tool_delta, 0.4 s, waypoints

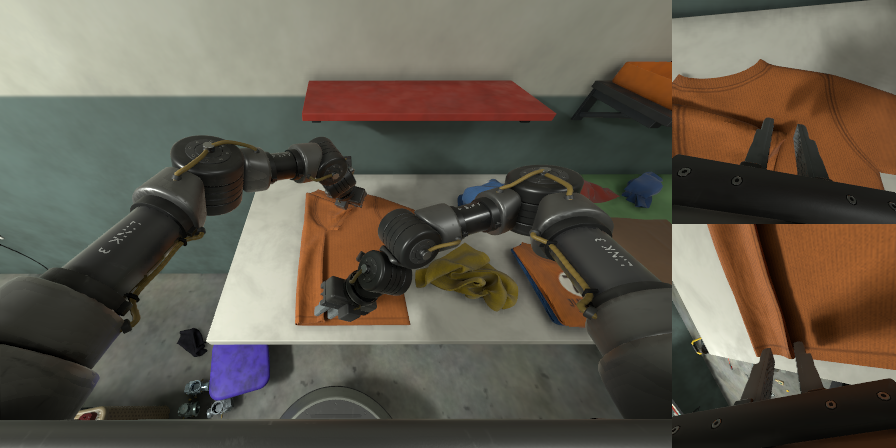R -25 556 215, -53 85 -1, 85 53 1, 25. L 51 548 577, 23 84 50, 91 0 -42, 26. Base. Head 0 49. Camera 1392, 0 75 66, 100 0 0

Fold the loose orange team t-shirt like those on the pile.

R520532425476512501500 L482504439504488490500 B500500500
